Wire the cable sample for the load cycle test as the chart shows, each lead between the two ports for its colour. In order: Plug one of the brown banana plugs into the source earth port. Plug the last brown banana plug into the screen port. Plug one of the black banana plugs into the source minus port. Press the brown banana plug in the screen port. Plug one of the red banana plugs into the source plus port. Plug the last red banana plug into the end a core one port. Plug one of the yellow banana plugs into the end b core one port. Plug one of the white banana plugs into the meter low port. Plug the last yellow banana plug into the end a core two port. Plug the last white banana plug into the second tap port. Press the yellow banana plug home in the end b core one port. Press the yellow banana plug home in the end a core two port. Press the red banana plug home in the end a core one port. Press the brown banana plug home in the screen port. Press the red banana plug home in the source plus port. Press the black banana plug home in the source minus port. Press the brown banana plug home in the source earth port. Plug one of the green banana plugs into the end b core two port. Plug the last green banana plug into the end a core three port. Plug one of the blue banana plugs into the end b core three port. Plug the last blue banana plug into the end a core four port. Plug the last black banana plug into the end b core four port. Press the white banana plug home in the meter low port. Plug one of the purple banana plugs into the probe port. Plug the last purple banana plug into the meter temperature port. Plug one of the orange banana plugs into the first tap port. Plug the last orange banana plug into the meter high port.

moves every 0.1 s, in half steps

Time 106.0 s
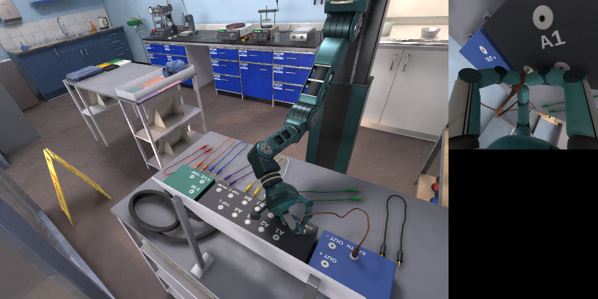C537 R534652346547582467520527594011t500486636i511506635m487508637e555610430

Ri500500499m502497498
Ri499500499m503497498
Rm503496497
Rt500504498i498499499m505496497
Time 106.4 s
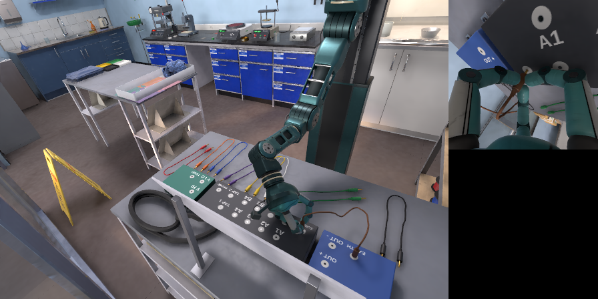C537 R534652346546583468519526595011t500486636i510506634m487508637e556610430

R500502500504500504500t500506496i495497496m508494494
R500502500507500511500t500507495i494496495m509493493
R500504500509500513500t500508495m510493493
R498504500509500513500i497498499m509493493
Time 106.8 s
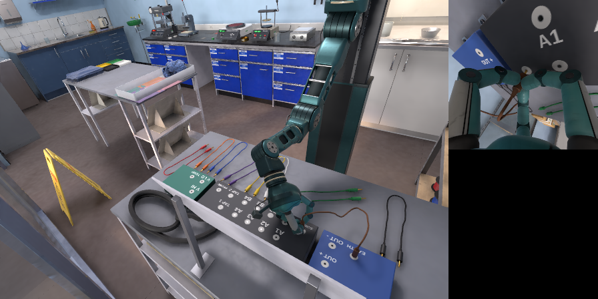C537 R534653346541587471518523596006t500486636i505503630m487508636e557610429

R498508500t500507496i499499501m509493494
R498510502504500504500m509493494
R498512502i500500501m508493494
R500512500t500506496m507494494
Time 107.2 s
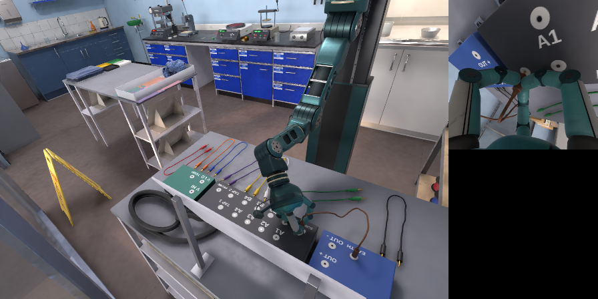C537 R534653346537589474517521596006t500486636i505503632m487508636e558610429

R498512500t500505497m507494495
R498510502m506495496
R498508502i501500500m506495496
Rm506495496
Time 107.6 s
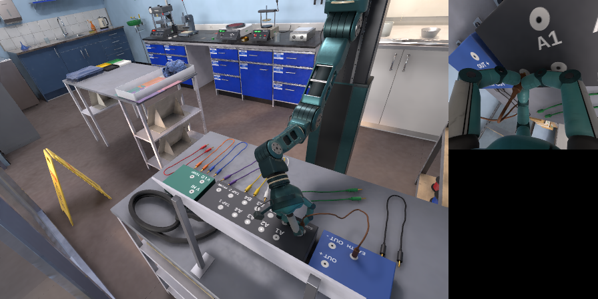C537 R534654346537589474517521596007t500487636i506503632m487508636e558610429

R498508502m505495496
Ri501500501m506495496
Rm506495496
R498508502m506494496
Rm506494496
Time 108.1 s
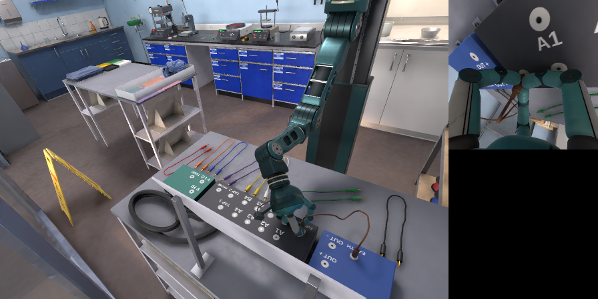C537 R534655346537589474517521596007t500487636i506504632m487508636e558611429

Rm506494496
Rm506494496
Rm506495496
R496506502504500506500m506495496
R496504502509500513500m506495496
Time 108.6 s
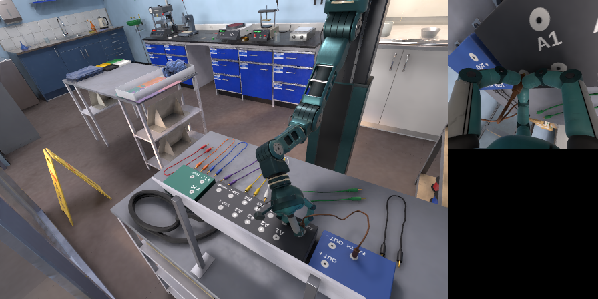C537 R534655346535591476516520597007t500487636i506504632m487508637e558611429

R498506502511500515500m506495496
R496506502511500515500m506495496
R496506504509502513500m506495496
R496508504507502511500m506494496
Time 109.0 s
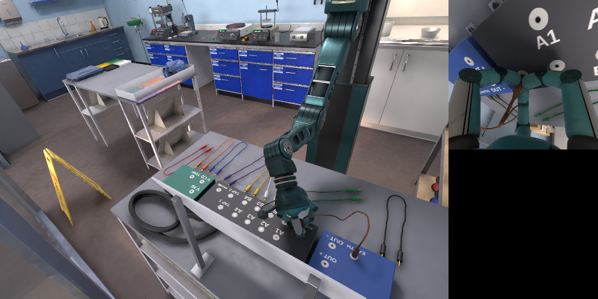C537 R534655346525595482515515598007t500486636i506504632m487508637e560611427

R496510504m506494496
Rm506494496
R496510504t500504498m506494496
Rm506494496
Rm506494496
Rm506494495
Rm506494496
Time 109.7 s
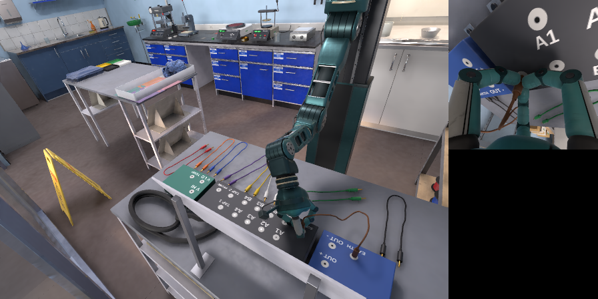C537 R534655346524595482515514598008t500486636i506504632m487508637e561611427

R496504502i501501501m505495496
R498500502m505495496
R498498502m505495497
R498494500t500503498m504495496
Rm504495496
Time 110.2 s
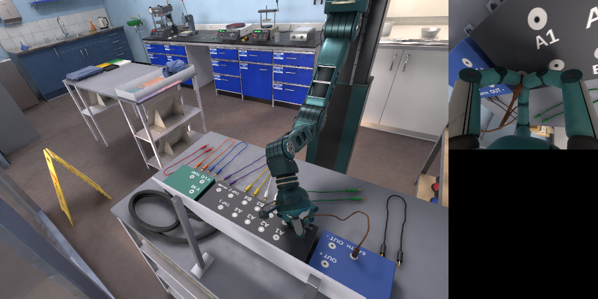C537 R534655346524596483515514598008t500486637i507504633m487508637e561611427

Rm504495496
Ri501501500m504495496
Rm504495496
R498494502t500503498m503497497
R496478502t500501499i499500500m501499499
R496462502500498500500t500499500m499500500
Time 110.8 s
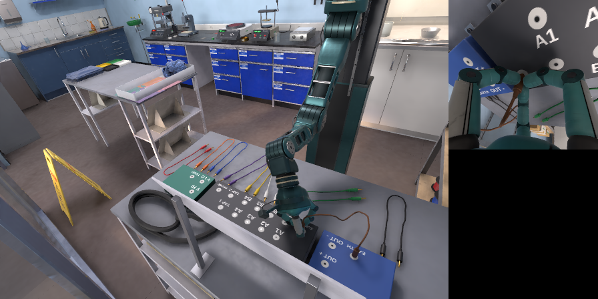C537 R534653347524596483515514598009t500486637i508505633m486508637e561611426

R500448502500492504500i501500500m499501500
R504448502499486508500t500497500i502501500m499501500
R508458501499480514500t500495500i507504501m496502500
R510470499497474518500t500494500i508505502
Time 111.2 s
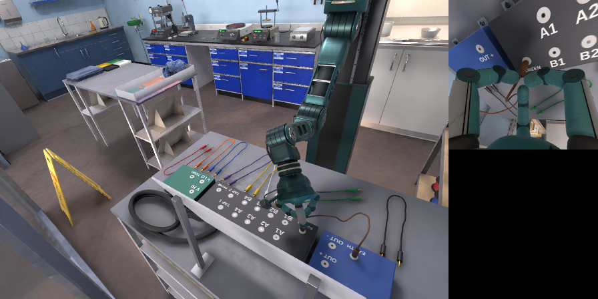C537 R534643347519597484505515599014t500483637i510506633m485509637e560609425

R512476499496470520500t500496500i507504503
R516478499499470518500m499501499
R518480497499470518500i502501501
R522482496497472518500
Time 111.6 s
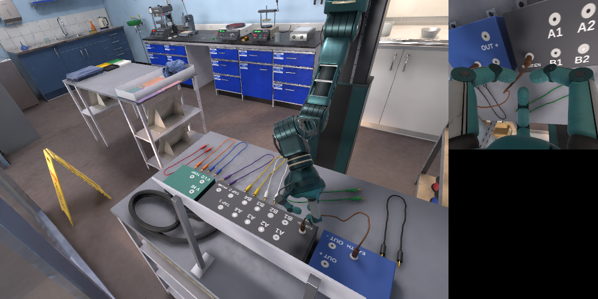C537 R536638347510598485484516597024t500479637i517510636m482510637e562609423

R528484496497472518500
R532486497497472518500
R535488495497472518500
R537490493499472518500
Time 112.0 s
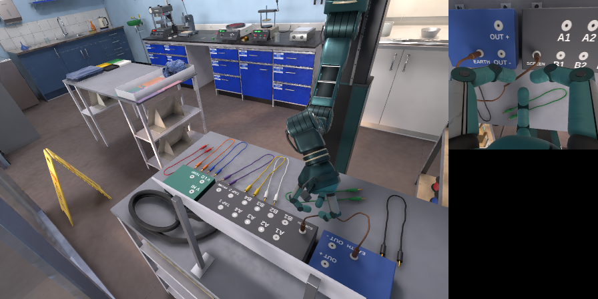C537 R543635345498599483459515590024t500479637i517510636m482510636e566610422

R543490493499472518500i501500500
R547492494497470518500
R549496492497472518500
R551498490497472518500
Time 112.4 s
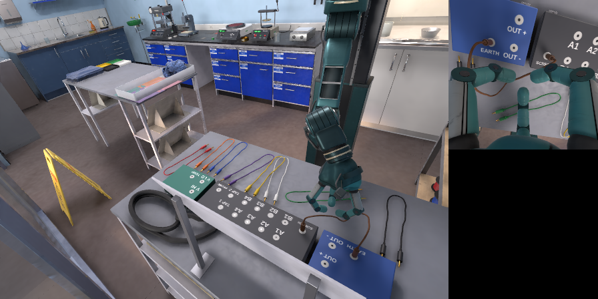C537 R553633344488597480439509579025t500479637i518510636m482510636e572612421

R555498488497472518500
R559500491499470518500
R561502491498470520500
R561506491496472520500
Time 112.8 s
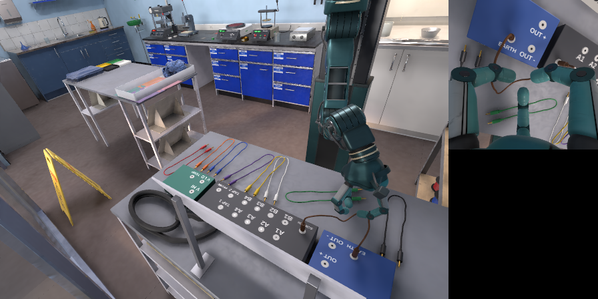C537 R565633341479594475422500563025t500479637i518510636m482510636e579613421

R561508489497472518500
R559510491497472518500
R559512491497472518500
R557516490497472518500
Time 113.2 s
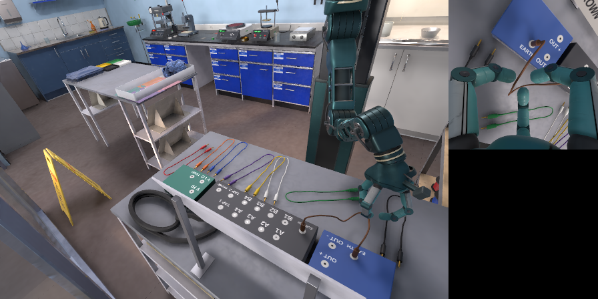C537 R577635339472590467412490546025t500479637i518510636m482510636e587615421

R551520490497470518500
R545524491497472518500
R537530493497472518500
R528534496497472518500
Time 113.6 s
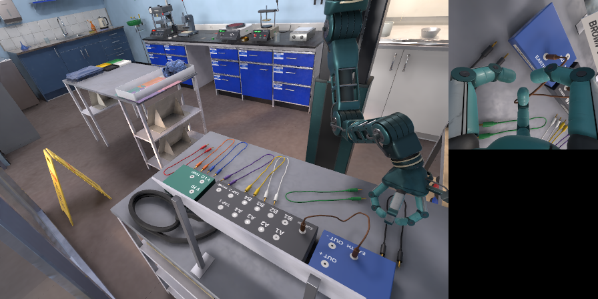C537 R587640336468585459406478527025t500479637i518510636m482510636e593617423

R518534497499480512500
R510530499500490506500
R502518500
R500506500
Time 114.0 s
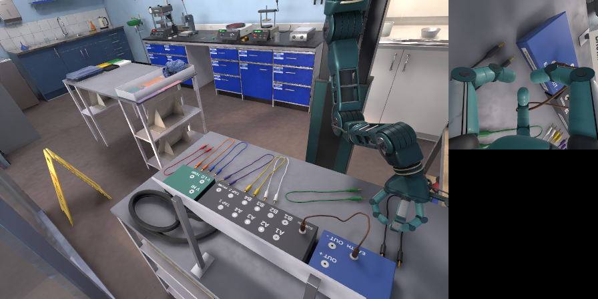C537 R590646336467583455406472517025t500479637i518510636m482510636e594619426

hold
hold
R500504500
R500518500e500518500
R500536502e500536500
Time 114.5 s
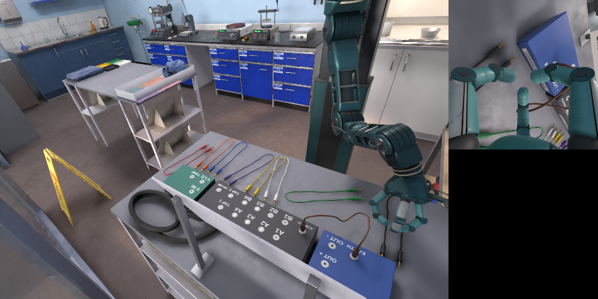C537 R590647335467583455406472518025t500479637i518510636m482510636e594620426

R500548502e500546502
R500550500e500544502
R500548500e500544502
R500538500e500542498
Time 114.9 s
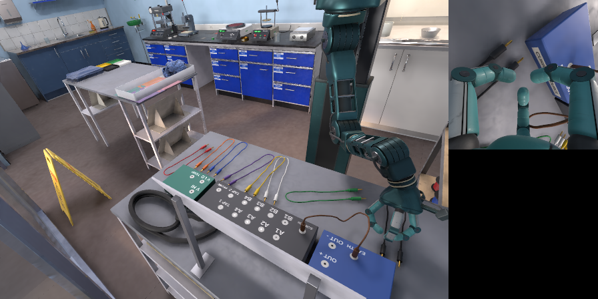C537 R590657336467583455406472518025t500479637i518510636m482510636e594630426

R500522500e500532496
hold
hold
hold
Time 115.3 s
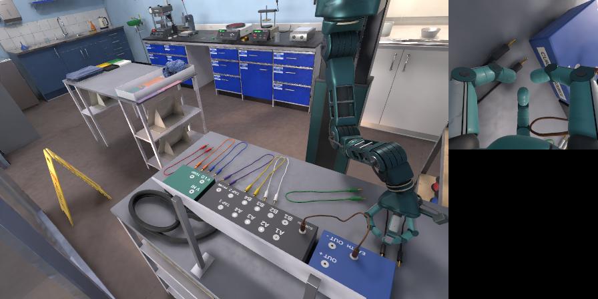C537 R590661336467583455406472518025t500479637i518510636m482510636e594634425

hold
hold
R496512498
R494522498
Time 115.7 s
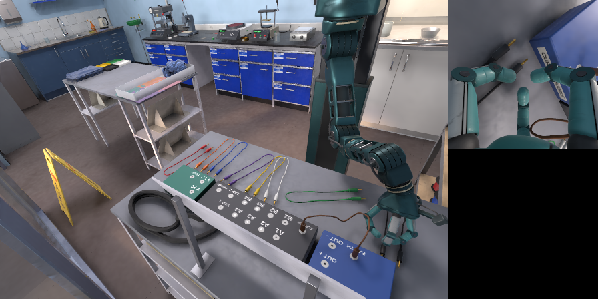C537 R589663335467583455406472518025t500479637i518510636m482510636e594634426

R492526497
R492524497
R498522496500498500500
R504516496
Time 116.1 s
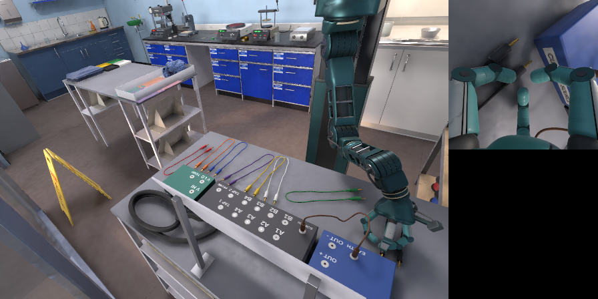C537 R589667334468583455405472517024t500480636i518510636m482510636e594635427

R506512496
R504512496
R504506494
R504504496
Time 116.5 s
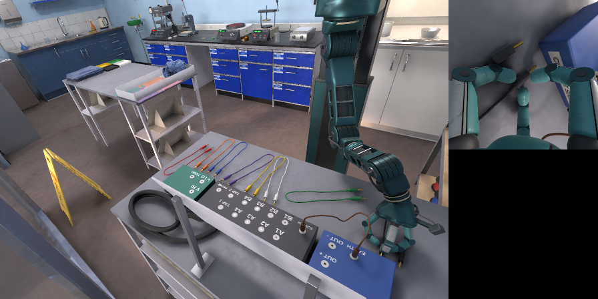C537 R590669334468583455405472517025t500479637i518510636m482510636e594635426

R504504498
hold
hold
R500502500
Rt500503500i498499500m502499500
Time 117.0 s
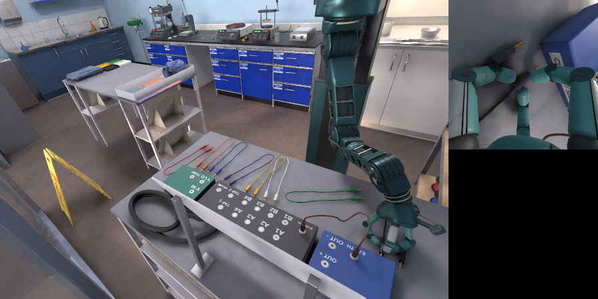C537 R590669334468583455405472517024t500479637i518510636m482510636e594634426

R500504500t500505500i496498500m504498500
R500506500t500505500
Rt500504500i496498500m504498500
Rt500504500i496498500m504498501
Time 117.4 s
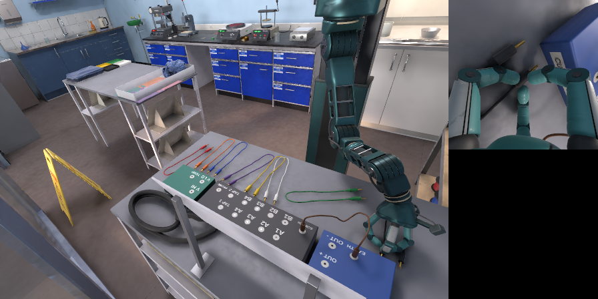C537 R590670334468583455405472517014t500485637i514508636m486508636e594634426

hold
Rt500500499i499499499m501499499
Rt500501497i498499497m503498496
hold
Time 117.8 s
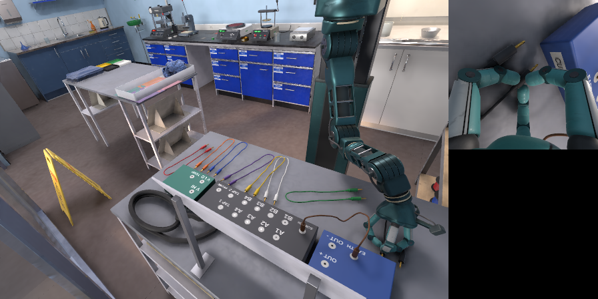C537 R590670334467583455405472517011t500485636i511506634m487507635e594634426

Rt500504498i497498498m504498498
Ri498499500
R500502498
R500496498
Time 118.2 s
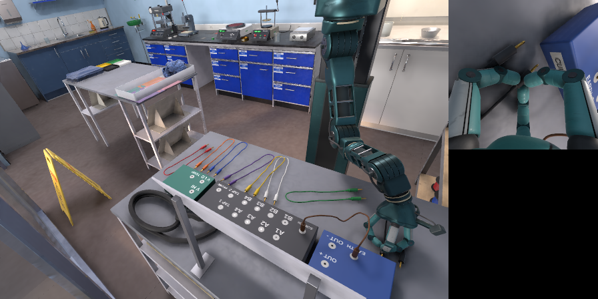C537 R590670334467583455405472517010t500486636i509505634m487508636e594634426

R500488498
R500482500i501500501
R500478502t500502499
R500476500
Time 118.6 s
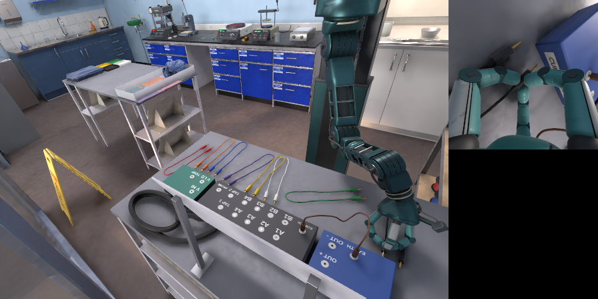C537 R590666334468583455405472517010t500486637i509505634m487508636e594634426

R500472498m503497498
R500472500m503497498
R500474500
R500484500
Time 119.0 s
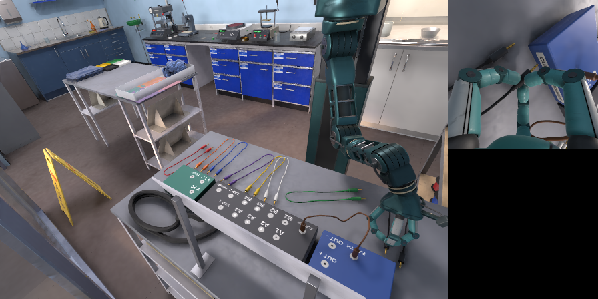C537 R590660333468583454405472517010t500486637i509505635m487507636e594633424

hold
hold
hold
hold
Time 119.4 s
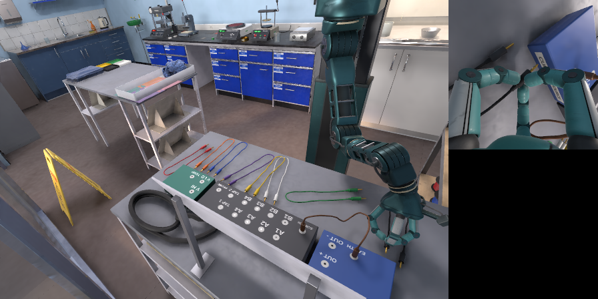C537 R590660334468583455405472517010t500486637i509505635m487507636e594633424

R498482502t500503498i501500501m503497497
R498462502500502500500
R496450502502506494500
R492448501505510486500
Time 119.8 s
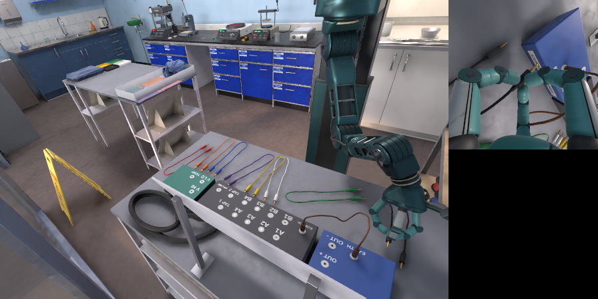C537 R590654334468584456405474518010t500486637i510506635m487507636e594631421

R490452497506516480500m503497497
R490462495508520475500m503497497
R490470497510520473500m503497497
R488472497508520473500m503497497
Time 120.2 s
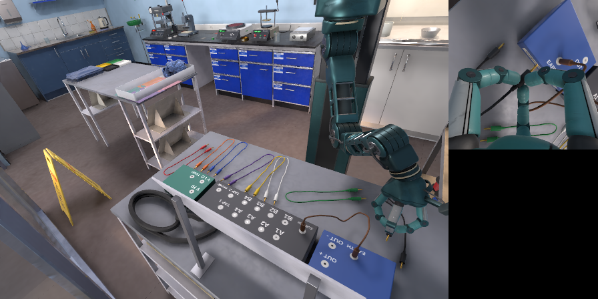C537 R588644334480592465406491532010t500486637i510506635m487507636e590626416

R486474495508522473500m503497497
R484476495510522473500m503497497
R480476496508522473500m503497497
R480478496508522473500m503497497
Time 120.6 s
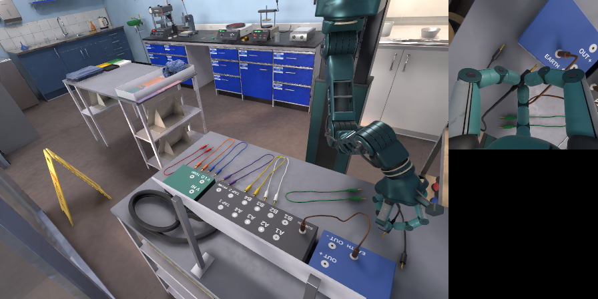C537 R585640333492596472411506545010t500486637i510506635m487508636e584621412

R478482496508522473500m503497497
R474484496508522473500m503497498
R474486496508522473500m503497498
R474488496508520473500m503497498
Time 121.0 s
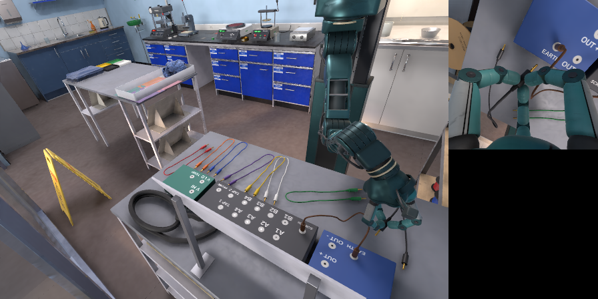C537 R580636332508597479422520560010t500486637i510506635m487508636e577617410

R474490496508520473500m503496497
R472492496508520475500m503496497
R468494498508522473500m503496497
R468496498508522473500m503497497
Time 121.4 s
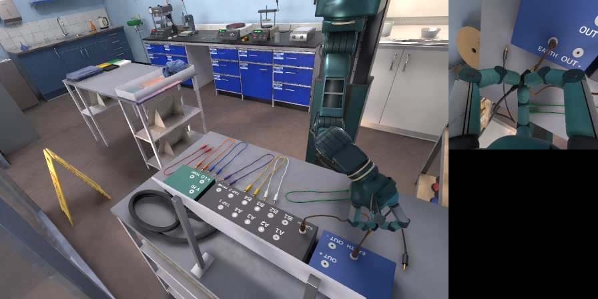C537 R575635332525595482438530572010t500486637i510506635m487508636e571614410

R468498499508522473500m503497497
R468500499508522473500m503497497
R468502499508520475500m503497497
R468502499508520475500m503497497
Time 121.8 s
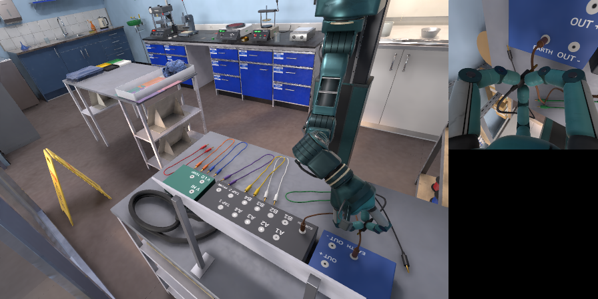C537 R568634332543589483459536584010t500486637i510506635m487508636e564613412

R468506499508522473500m503497497
R468510499510522473500m503497497
R468512499510522473500m503497498
R470512500508522473500m503497498
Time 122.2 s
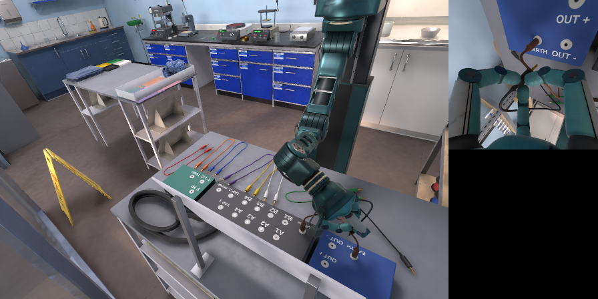C537 R561636332558579480482536591010t500486636i510506635m487508636e559612414

R472516500508522475500m503497498
R472520500508520477500m503496498
R472532502506516480500m503496498
R474542504505512484500i499500499m504497497
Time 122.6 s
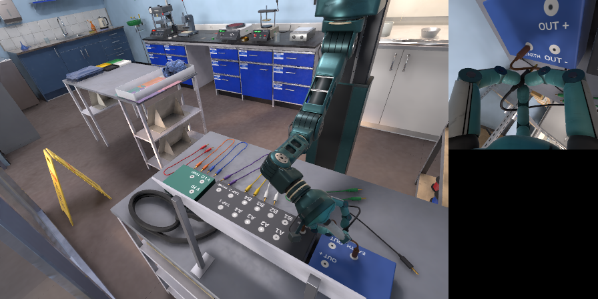C537 R556642332567570476500533594010t500486636i510506635m487508636e555611416

R482544505t500502499m503497498
R490538501500502498500m503497498
R496524500m503497498
Rm503497498
